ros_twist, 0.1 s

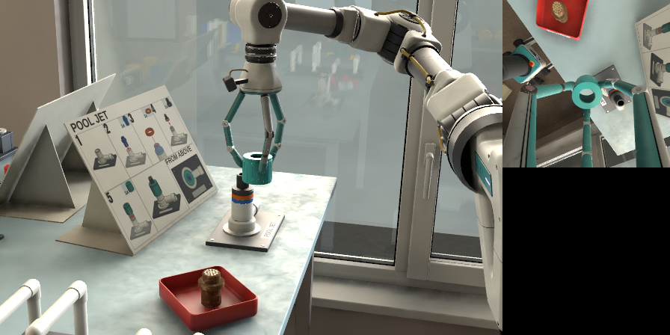R 462 -350 203, 0 1 -100, 38 -93 -1, 49, tips 0 -30 198, 28 16 199, -26 17 199. Base. Camera 334 989 638, 10 -94 -31, -99 -11 2

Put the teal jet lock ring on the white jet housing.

twist: {linear: {x: 0.048, y: -0.097, z: 0.000}, angular: {x: 0.00, y: 0.00, z: 0.68}}
gripper: {position: 0.034}
thumb: {thumb_x: 0.000, thumb_y: 0.000, thumb_z: 0.000}
index: {index_x: 0.000, index_y: 0.000, index_z: 0.000}
middle: {middle_x: 0.000, middle_y: 0.000, middle_z: 0.000}
cmd_vel: {linear: {x: 0.000, y: 0.000}, angular: {z: 0.00}}
